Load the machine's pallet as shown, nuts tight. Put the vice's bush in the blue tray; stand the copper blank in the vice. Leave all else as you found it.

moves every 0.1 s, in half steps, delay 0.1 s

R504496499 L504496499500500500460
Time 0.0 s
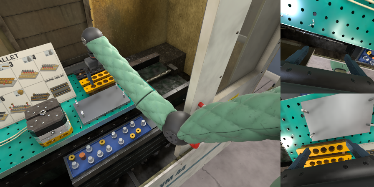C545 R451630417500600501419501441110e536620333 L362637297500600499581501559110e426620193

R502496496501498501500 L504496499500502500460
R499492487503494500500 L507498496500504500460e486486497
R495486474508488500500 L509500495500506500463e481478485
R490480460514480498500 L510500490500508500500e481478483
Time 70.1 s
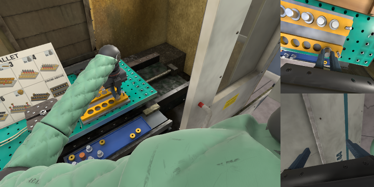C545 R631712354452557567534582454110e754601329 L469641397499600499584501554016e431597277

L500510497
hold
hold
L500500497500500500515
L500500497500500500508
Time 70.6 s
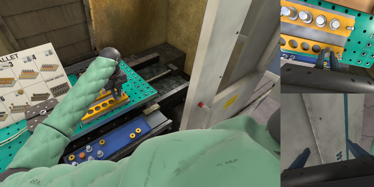C545 R631712354452557567534582454110e754601329 L469643397499600499584501554016e432598277

hold
hold
L500494497
L500484497
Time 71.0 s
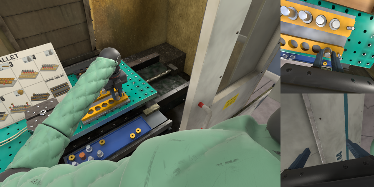C545 R631712354452557567534582454110e754601329 L469643397499600499584501554024e432598277

L500470494
L495458480
L490454460
L479470432
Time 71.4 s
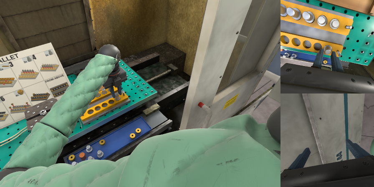C545 R631712354452557567534582454110e754601329 L469637394499600499584501554024e429596274

L471496409500500500508
L466522394
L467536396e478472396
L467550396e481468396
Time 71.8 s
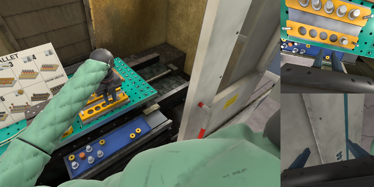C545 R631712354452557567534582454110e754601329 L463637376499600499584501554032e424590253

L470554402
L471558403
L474560406
L474564412
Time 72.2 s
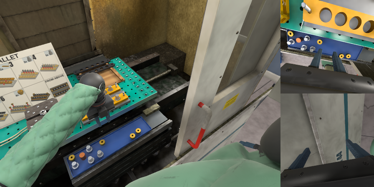C545 R631712354452557567534582454110e754601330 L457648358499600499584501554032e422585237

L476564423
L483556444
L485552459
L492536477
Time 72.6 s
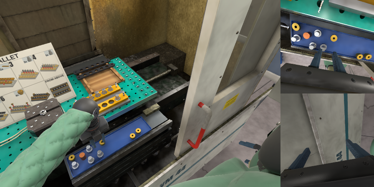C545 R631712354452557567534582454110e754601330 L452663342499600499584501554032e422579222

L497522489
hold
L501500499
hold
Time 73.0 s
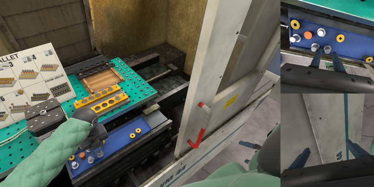C545 R631712354452557567534582454110e754601330 L451667340499600499584501554032e423580221

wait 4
L504496499
hold
hold
L503498500
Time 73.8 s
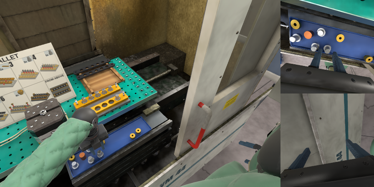C545 R631712354452557567534582454110e754601330 L451667340499600499584501554032e423580221

hold
L501502499
L501508499
L503516497
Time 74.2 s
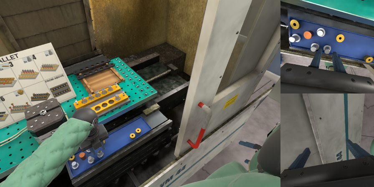C545 R631712354452557567534582454110e754601330 L451668340499600499584501554032e423580221

L503522497
L501522499
L503514500
L503506500
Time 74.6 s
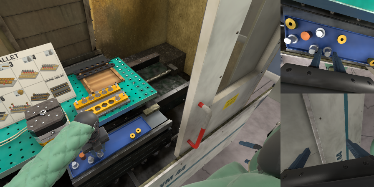C545 R631712354452557567534582454110e754601330 L451673340499600499584501554032e424582221

hold
L501498499
L501498499501500499468
hold
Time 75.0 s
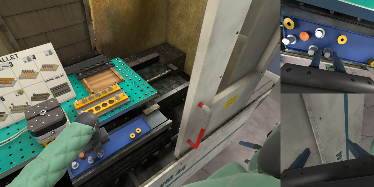C545 R631712354452557567534582454110e754601330 L451673340500600499584501554032e424583221

L501496499500500500500
hold
hold
hold
L503486500
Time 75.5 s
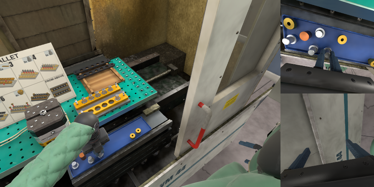C545 R631712354452557567534582454110e754601330 L451673339500600499584501554016e424583221

L503470503
L504446513
L506428527
L510420546
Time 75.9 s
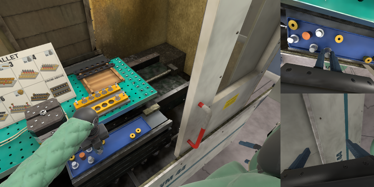C545 R631712354452557567534582454110e754601330 L452664342500600499584501554016e423581223

L514420564
L518424577e495522573
L518428582
L521434585
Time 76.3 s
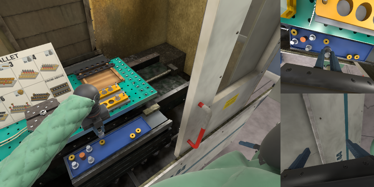C545 R631712354452557567534582454110e754601330 L454648358500600499584501554016e422584236

L523440588
L522444592
L518452588
L518464582
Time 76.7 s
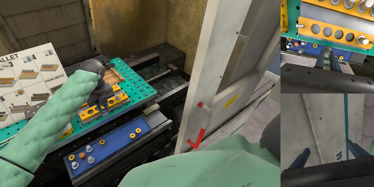C545 R631712354452557567534582454110e754601330 L458638374500600499584501554016e423589250

L517478573
L514492558
L513502546
L508510528
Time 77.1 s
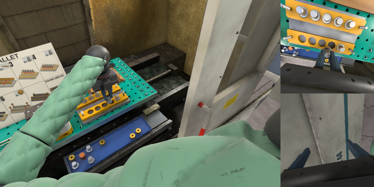C545 R631712354452557567534582454110e754601330 L462636390500600499584501554016e427594269

L502512514
hold
hold
hold
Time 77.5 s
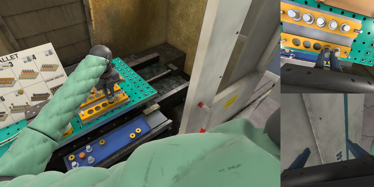C545 R631712354452557567534582454110e754601329 L462637392500600499584501554016e428595271

L500498497
hold
L499500496
hold
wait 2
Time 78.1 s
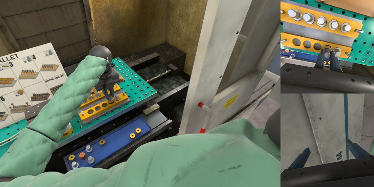C545 R631712354452557567534582454110e754601330 L462638392500600499584501554016e428595270

L501498499
L501502499
L500506497
L500510497
L500514497
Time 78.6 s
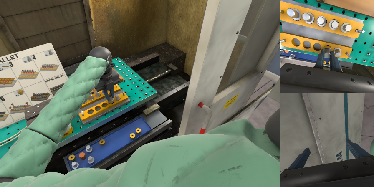C545 R631712354452557567534582454110e754601330 L462639392500600499584501554016e428595270

L501516499
L500514497
L500508497
L500502497
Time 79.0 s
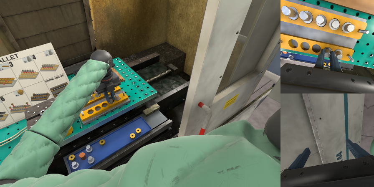C545 R631712354452557567534582454110e754601330 L462643392500600499584501554016e429596270

hold
L500498497
hold
L500498497500500500515
L500498497500500500508
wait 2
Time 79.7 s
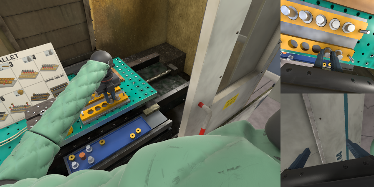C545 R631712354452557567534582454110e754601330 L462643392500600499584501554031e429596270

L500496497
L500484497
L500468494
L493442481e483474497
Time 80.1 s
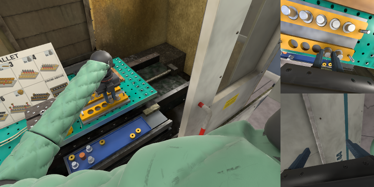C545 R631712354452557567534582454110e754601330 L462642392500600499584501554024e429596270

L485422467
L470420443
L458436421
L449460405
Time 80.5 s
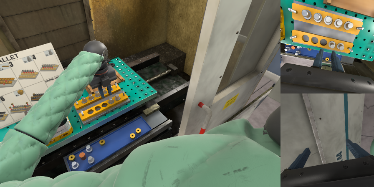C545 R631712354452557567534582454110e754601330 L457627383500600499584501555024e422587260

L444482398
L445504395
L446522397
L453546407
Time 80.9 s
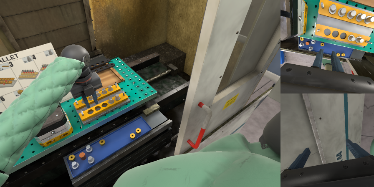C545 R631712354452557567534582454110e754601330 L446625363500600499584501554024e417576237

L457570417
L472590444
L481606463
L491608479e513524493
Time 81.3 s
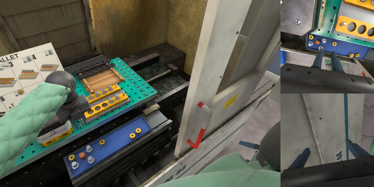C545 R631712354452557567534582454110e754601330 L438641348500600499584500554024e419572224

L495602486e513528499
L500584492
L504568496
L506548497
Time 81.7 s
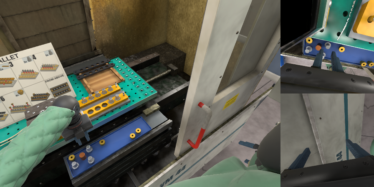C545 R631712354452557567534582454110e754601330 L436660345500600499584500554024e421577223

L504526499
L503510500
hold
hold
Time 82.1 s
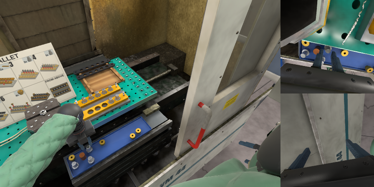C545 R631712354452557567534582454110e754601330 L437667345500600499584501554024e422580224

hold
hold
hold
L503494500
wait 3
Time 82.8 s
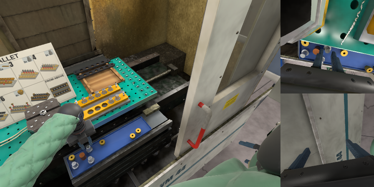C545 R631712354452557567534582454110e754601330 L437667345500600499584501554024e422580224

L506504500
L507510502
L506520500
L503522500
L501520499
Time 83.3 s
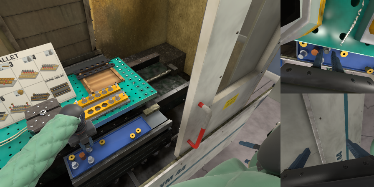C545 R631712354452557567534582454110e754601330 L438669346500600499584501554024e423582224

L500512497
hold
hold
L501496499500500500476
